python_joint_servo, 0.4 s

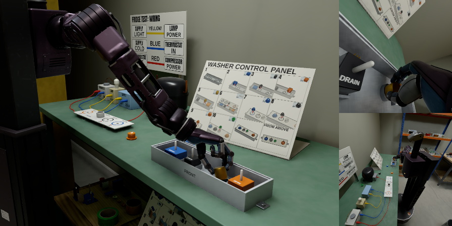R joints 79 127 -136 87 148 22 -57, 26 -700 40, -14 -42 -90, 67 -71 22, 21, tips 12 25 104, 19 55 105, 5 60 105, -9 36 47, -18 35 43. Torso joints 708. Base. Camera -641 -969 380, 82 51 -26, 53 -85 0
arm.servo_j([1.384, 2.219, -2.381, 1.516, 2.576, 0.388, -1.000])
arm.gripper.move(0.021)
arm.move_thumb(0.012, 0.025, 0.104)
arm.move_index(0.019, 0.055, 0.105)
arm.move_middle(0.005, 0.060, 0.105)
arm.move_ring(-0.009, 0.036, 0.047)
arm.move_little(-0.018, 0.035, 0.043)
torso.move(0.708)
base.move(0.000, 0.000, 0.000)

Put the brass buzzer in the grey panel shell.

arm.servo_j([1.453, 2.231, -2.307, 1.320, 2.558, -0.044, -0.904])
arm.gripper.move(0.005)
arm.move_thumb(0.014, 0.041, 0.099)
arm.move_index(0.019, 0.050, 0.103)
arm.move_middle(0.005, 0.049, 0.101)
arm.move_ring(-0.009, 0.037, 0.047)
